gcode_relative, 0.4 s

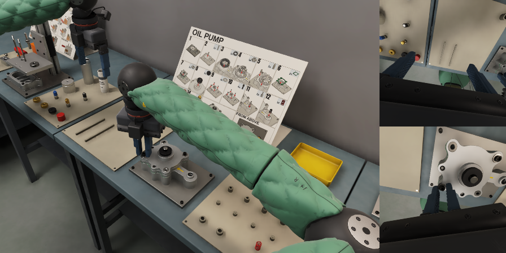R 627 75 856, 0 0 -100, 43 -90 0, 16. L 698 361 983, -1 0 -100, 0 -100 0, 110. Base. Camera 251 -380 1388, 62 50 -61, 64 -77 3

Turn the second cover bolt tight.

T1 G91 G1 X-0.1 Y0.4 Z-0.1 A0.0 B0.1 C26.5 S15.7
